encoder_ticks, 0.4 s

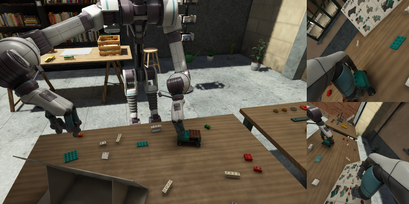R joints 73 55 -61 70 103 -70 -52, 766 -428 318, 0 0 -100, 52 86 0, 26, tips 22 26 153, 22 90 155, 9 54 92. L joints 17 13 -27 109 -2 -77 4, 609 81 75, 9 24 -97, -93 36 0, 37, tips 21 -19 153, 21 -96 154, 9 -56 79. Torso joints 569. Base. Camera 1313 -267 723, -83 23 -52, 27 96 -1
2883,2674,1356,2842,3215,1249,1454,26,22,26,153,22,90,155,9,54,92,2246,2192,1743,3283,2028,1172,2096,37,21,-19,153,21,-96,154,9,-56,79,569,0,0,2048

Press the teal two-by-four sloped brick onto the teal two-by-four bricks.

2884,2672,1356,2840,3215,1248,1454,25,22,26,153,22,90,155,9,54,92,2245,2190,1741,3271,2026,1183,2097,21,23,-55,145,27,-62,147,9,-56,79,568,0,0,2048
